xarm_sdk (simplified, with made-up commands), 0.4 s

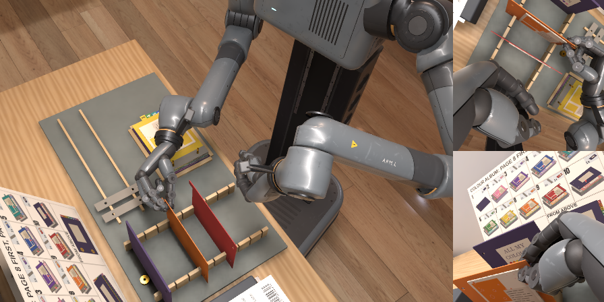R 544 -19 113, 41 85 -34, 91 -41 5, 0, tips 16 40 123, 24 53 124, 6 52 123, -13 40 61. L 431 85 257, -50 -79 -36, -34 -20 92, 5, tips 17 -36 124, 24 -58 124, 6 -58 124, -14 -58 121. Camera 903 356 1091, -47 -31 -83, -63 78 6
right.set_servo_cartesian([543.9, -19.4, 113.2, 171.7, -69.7, 73.3])
right.set_gripper_position(0)
right.move_thumb(16.4, 40.5, 122.9)
right.move_index(24.0, 52.5, 124.0)
right.move_middle(5.6, 52.1, 123.2)
right.move_ring(-13.2, 40.2, 61.2)
left.set_servo_cartesian([431.4, 85.1, 257.5, 111.3, -9.6, -35.8])
left.set_gripper_position(48)
left.move_thumb(16.7, -35.8, 123.6)
left.move_index(24.5, -57.6, 124.3)
left.move_middle(5.6, -57.9, 124.5)
left.move_ring(-13.5, -57.9, 121.3)

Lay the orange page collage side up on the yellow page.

right.set_servo_cartesian([545.3, -20.2, 115.1, 171.6, -69.7, 73.3])
right.move_thumb(21.8, 71.7, 107.2)
right.move_index(23.0, 36.5, 115.9)
right.move_middle(5.6, 39.0, 115.2)
right.move_ring(-13.2, 40.2, 58.2)
left.set_servo_cartesian([432.0, 84.8, 257.3, 111.3, -9.6, -35.8])
left.move_thumb(17.3, -36.4, 123.2)
left.move_index(24.3, -57.0, 124.5)
left.move_middle(5.6, -58.0, 124.5)
left.move_ring(-13.9, -57.8, 121.3)
